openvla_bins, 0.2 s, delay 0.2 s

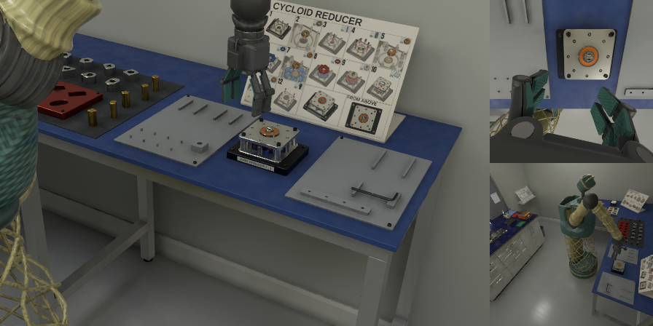R 2 -137 1394, -4 86 50, 70 38 -60, 83. Base. Camera 722, 5 -87 -50

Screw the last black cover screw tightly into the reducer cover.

121 128 107 128 128 128 255 128 128 128
